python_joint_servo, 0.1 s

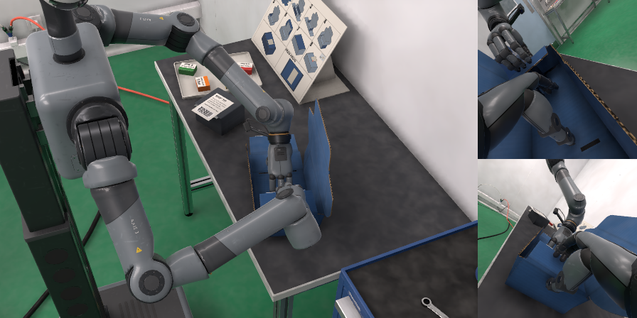R joints -2 39 -1 106 95 -72 -67, 476 -221 89, 12 40 -91, 26 87 42, 47, tips 16 13 123, 26 77 125, 6 77 124, -15 72 121. L joints 67 25 -85 76 109 -44 -60, 508 -85 16, 0 -3 -100, 27 96 -3, 96, tips 17 10 122, 29 -105 124, 6 -107 124, -18 -107 121. Torso joints 763. Base. Camera 51 -1138 1271, 22 67 -70, 94 -33 -2
right.servo_j([-0.030, 0.677, -0.011, 1.856, 1.662, -1.263, -1.165])
right.gripper.move(0.047)
right.move_thumb(0.016, 0.013, 0.123)
right.move_index(0.026, 0.077, 0.125)
right.move_middle(0.006, 0.077, 0.124)
right.move_ring(-0.015, 0.072, 0.121)
left.servo_j([1.164, 0.440, -1.482, 1.318, 1.902, -0.769, -1.040])
left.gripper.move(0.096)
left.move_thumb(0.017, 0.010, 0.122)
left.move_index(0.029, -0.105, 0.124)
left.move_middle(0.006, -0.107, 0.124)
left.move_ring(-0.018, -0.107, 0.121)
torso.move(0.763)
base.move(0.000, 0.000, 0.000)

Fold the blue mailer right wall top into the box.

right.servo_j([-0.027, 0.681, -0.004, 1.846, 1.669, -1.270, -1.169])
right.gripper.move(0.046)
right.move_thumb(0.017, 0.015, 0.123)
right.move_index(0.026, 0.076, 0.125)
left.servo_j([1.151, 0.430, -1.478, 1.295, 1.910, -0.774, -1.061])
left.move_thumb(0.018, 0.007, 0.122)
left.move_index(0.029, -0.106, 0.123)
left.move_middle(0.006, -0.106, 0.125)
left.move_ring(-0.017, -0.106, 0.121)
